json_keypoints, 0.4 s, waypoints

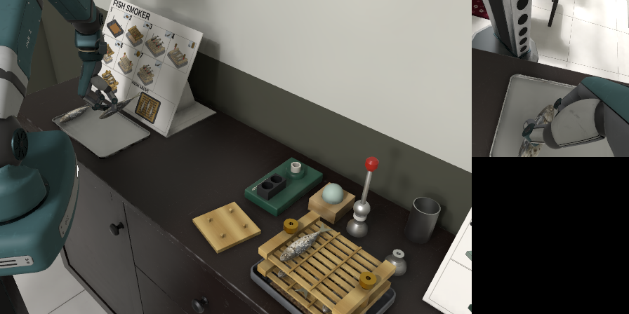R 178 516 940, 58 -7 -81, -81 -20 -55, 0, tips 38 39 120, 21 42 63, 5 45 120. Base. Camera 343 -625 1597, 12 79 -60, 99 -15 1
{"arm": {"points": [108.8, 524.1, 1037.8, 186.0, 517.6, 945.6, 169.8, 513.6, 934.5], "thumb": [38.2, 39.0, 119.9], "index": [21.0, 42.2, 63.3], "middle": [4.9, 45.1, 120.1]}, "base": [0.0, 0.0, 0.000]}

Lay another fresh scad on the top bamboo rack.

{"arm": {"points": [149.4, 525.8, 1046.7, 223.7, 491.8, 958.3, 208.1, 494.9, 946.2], "thumb": [32.1, 41.4, 119.9], "index": [21.1, 42.2, 63.2], "middle": [5.0, 42.1, 118.0]}}
